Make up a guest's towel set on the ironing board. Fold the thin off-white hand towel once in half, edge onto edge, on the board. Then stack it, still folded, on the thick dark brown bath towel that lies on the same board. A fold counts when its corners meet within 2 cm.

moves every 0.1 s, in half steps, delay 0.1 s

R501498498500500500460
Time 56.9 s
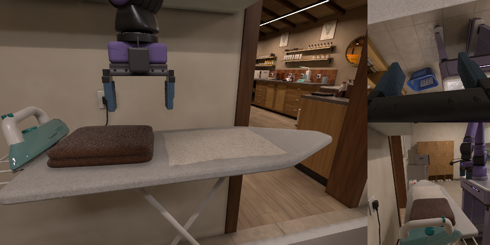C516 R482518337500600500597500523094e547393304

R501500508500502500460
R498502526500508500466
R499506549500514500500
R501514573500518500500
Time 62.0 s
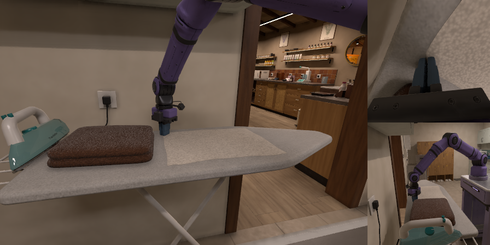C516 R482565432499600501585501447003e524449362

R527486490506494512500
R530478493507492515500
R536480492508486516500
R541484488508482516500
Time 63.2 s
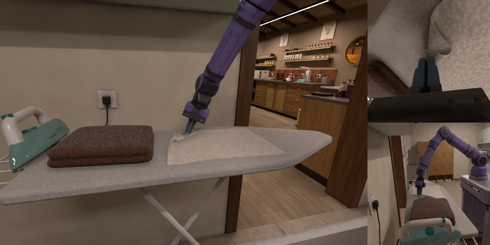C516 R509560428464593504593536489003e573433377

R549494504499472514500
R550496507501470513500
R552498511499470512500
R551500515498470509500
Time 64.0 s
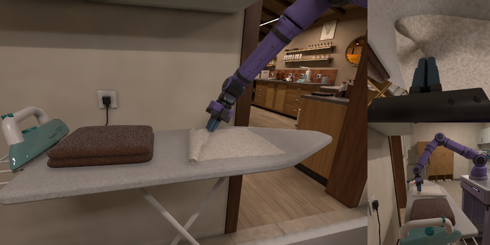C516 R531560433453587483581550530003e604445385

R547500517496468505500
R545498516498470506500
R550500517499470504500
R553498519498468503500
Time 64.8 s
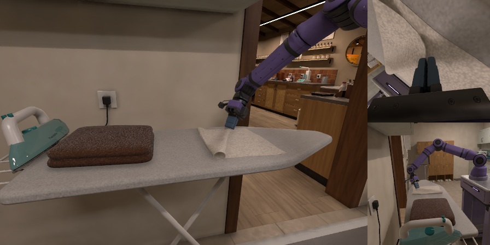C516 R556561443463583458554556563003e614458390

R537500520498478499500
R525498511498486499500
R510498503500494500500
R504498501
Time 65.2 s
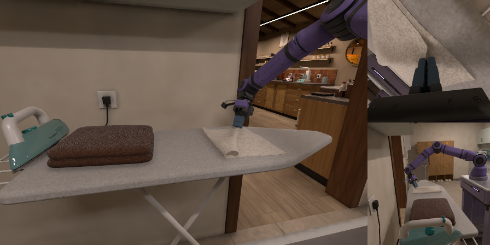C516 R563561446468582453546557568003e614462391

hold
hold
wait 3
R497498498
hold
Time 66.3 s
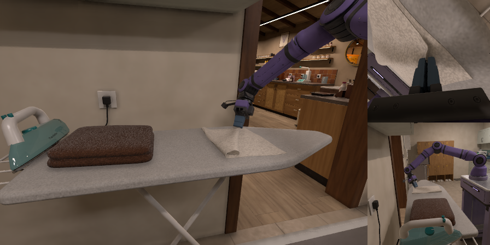C516 R562560446469583454547555569003e614460390

R497454460511512488500
R497446450515516483500
R494432441519518481500e491386441
R493428438520520480500
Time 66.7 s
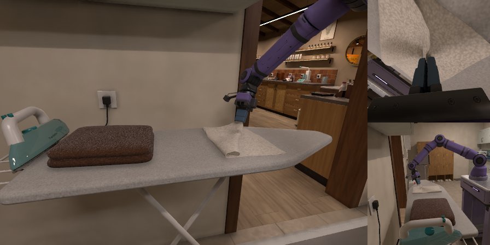C516 R561549435474591467560542568003e614438380

R495426436518520479500
R495426436518520479500
R495428436520520480500
R493428432520520480500
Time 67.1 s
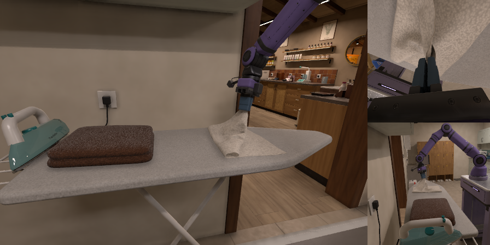C516 R560533422486598485576521562003e605414362

R490438436519520481500
R485448442517520480500
R478466456513524482500
R472484474508528486500
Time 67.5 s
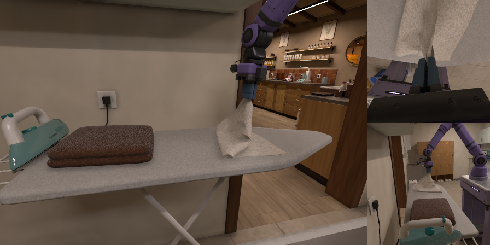C516 R557522410498600499587502549003e593399344

R473496483503532490500
R472502484502532491500
R470508490500532493500
R464510496500534493500
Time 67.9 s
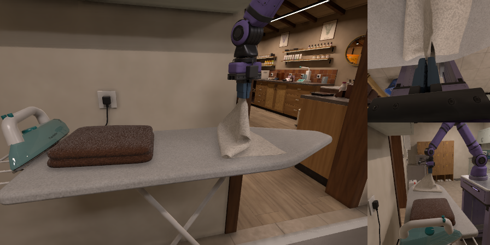C516 R550523407505600500596495526003e584399343

R462514497499534492500
R464516496500532493500
R464516496500534493500
R461516496500534493500
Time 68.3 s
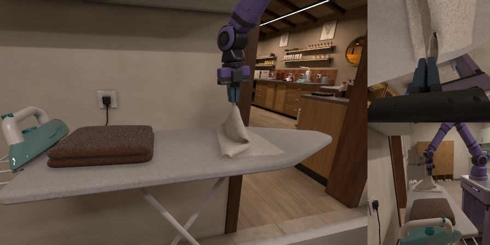C516 R542526406511599498599489500003e574402345

R461518499500534493500
R460516500500534493500
R459516502500534493500
R459514505502534494500e465524517
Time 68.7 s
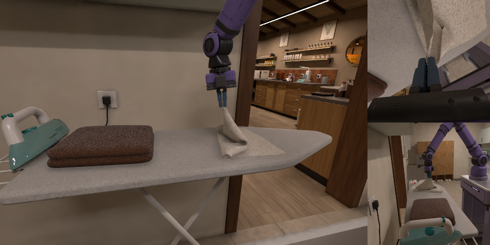C516 R533530407515599494595484475003e564407348

R460514508502532494500
R457514515502530494500
R437516528501524496500
R419518542500516500500
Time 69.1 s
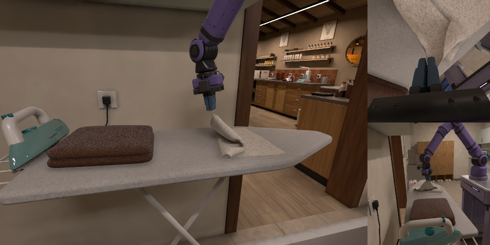C516 R522534411518598491586480454003e556414353

R418516554500512500500
R423514560500512500500
R425512562502512501500
R422512562502512501500
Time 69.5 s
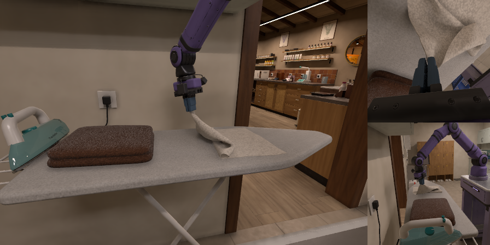C516 R504538424517598489582480446003e545427361

R421520556500512500500
R424532546502510501500
R435548527507502510500
R444564509511492518500
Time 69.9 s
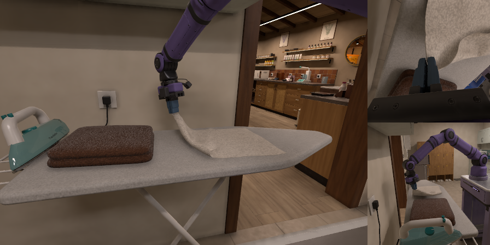C516 R488545435514598490578483440003e536444368

R459568492513488519500
R467564484513488517500
R476550482511490513500
R485532487507494510500
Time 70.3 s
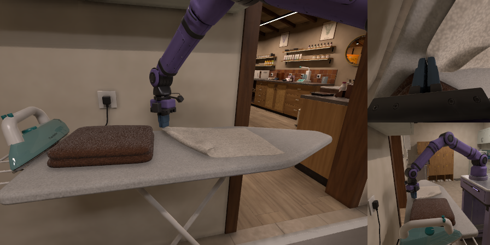C516 R480559432503600498584497446003e533448368

R494514491
hold
hold
hold
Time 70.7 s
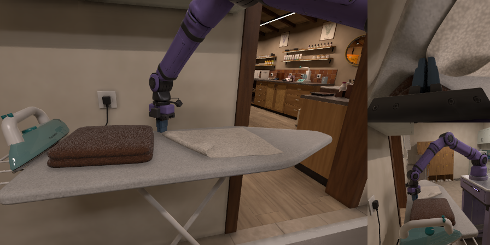C516 R479561432500600500585500447003e533448369

hold
hold
hold
R503498500
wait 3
R505502496
R511508495
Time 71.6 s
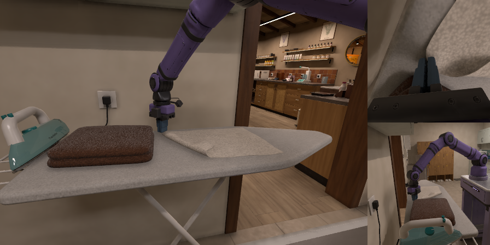C516 R479562432500600500585500447003e534448369

R512510497
R511510498500500500509
R506506499
R500502500
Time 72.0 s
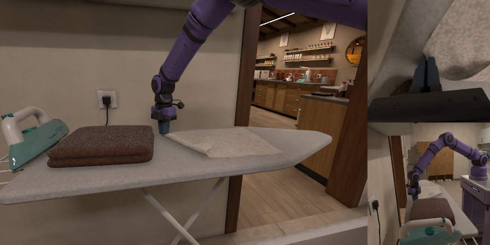C516 R482564431500600500585500447012e534449369

R496498499
R494496501
R490496503e501510506
R488494506
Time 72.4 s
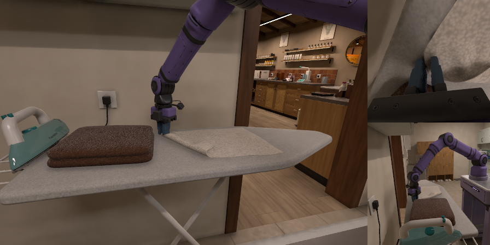C516 R480564432500600500585500447012e534450370

R494480505
R503466500500498500534
R519458491500492500500
R531460481500486500500
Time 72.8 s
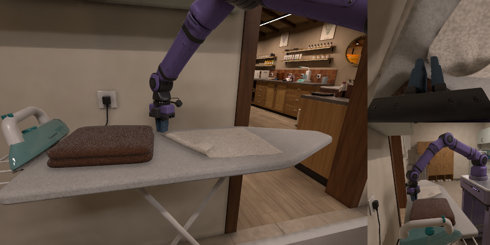C516 R480560433500600500586500448026e536446369

R546462472500478500500
R558466461500472500500
R569466457500468500500
R570468455500466500500
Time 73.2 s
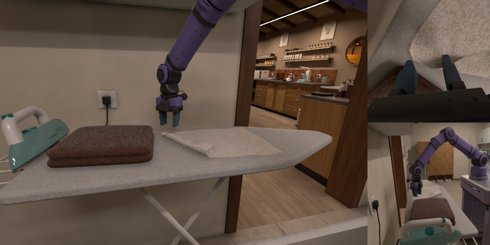C516 R491552426500600500594500465046e545433366

R573472455500464500500
R572480453500464500500
R570490449498466499500
R567498445498466499500
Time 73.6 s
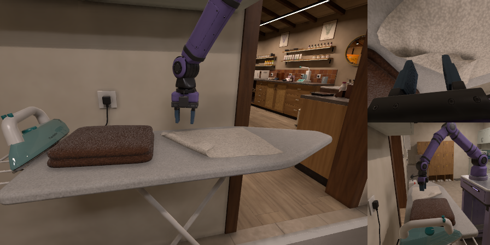C516 R507547416500600501600500492046e557421361

R564506443500464500500
R563508445500466500500e543476492
R557510450498470499500e538482496
R546508457498474499500e528486496
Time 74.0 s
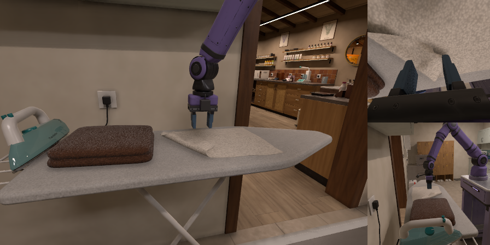C516 R521549404500600500598500518046e566415359

R534504468500480500500
R524500478500486500500
R512500487
hold
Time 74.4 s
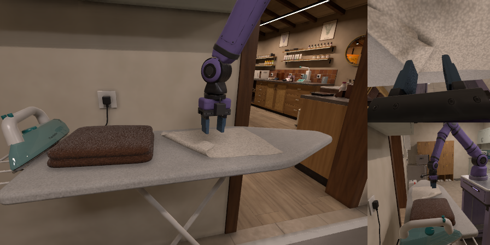C516 R527550398500600500595500531046e569413358

R501498498500500500500
hold
R500500500500500500480
R496514505
R495530511
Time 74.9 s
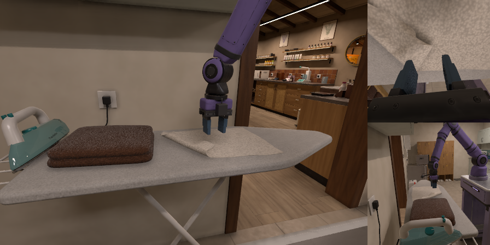C516 R528551398500600500595500532031e569414359

R495542511
R495546506
R496536502
R497522500
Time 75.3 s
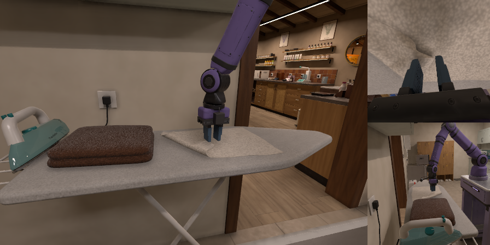C516 R526560400500600500595500532026e565421364

R501514498
R501512498500500500496
R498506499
R495500496500500500490
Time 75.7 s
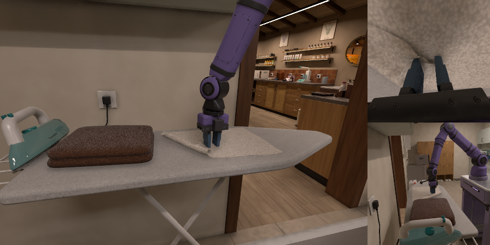C516 R526564400500600500595500532022e563423366

R494498495
R494498495500500500494
R494500495502500501494
R492500497
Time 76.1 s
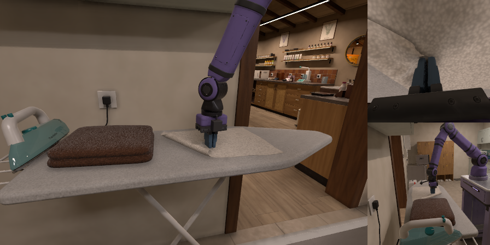C516 R525564400500600500595500532003e562423365

R492496497
R497494498
R505484506499504502500
R514472518499508504500
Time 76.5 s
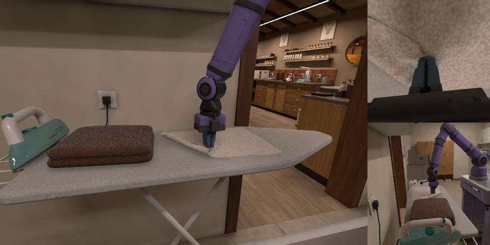C516 R524563400500600500595500531003e563422365

R523456529498512509500
R530444537498514513500
R533434546497516515500
R535430553497518515500
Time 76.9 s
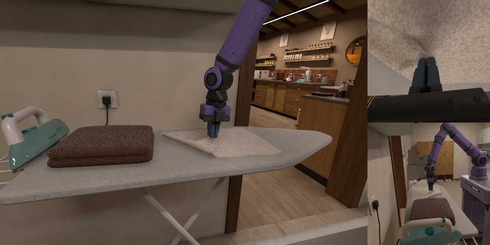C516 R529553407492600499597508522003e578417365

R543436546497518515500
R554446535498520516500
R567474514499524514500e580488492
R575500496499528512500
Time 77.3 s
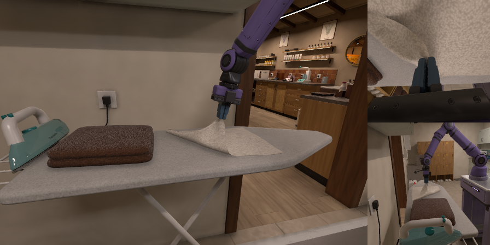C516 R540541417480598499598520506003e595414362

R579514484500528510500
R581522475501526508500
R578528465501526508500
R572532459500528507500
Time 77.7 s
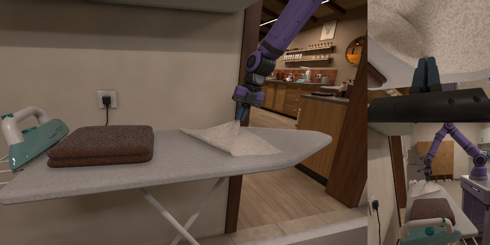C516 R558545413473596504595527486003e609413360

R556532457500528503500
R545534456500528500500
R539536454500528500500
R534534453500526500500
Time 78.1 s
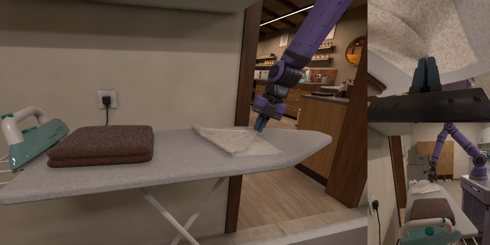C516 R569552403473596510589529466003e613413359

R526526462500522500500
R518516476500514500500
R511508488
hold
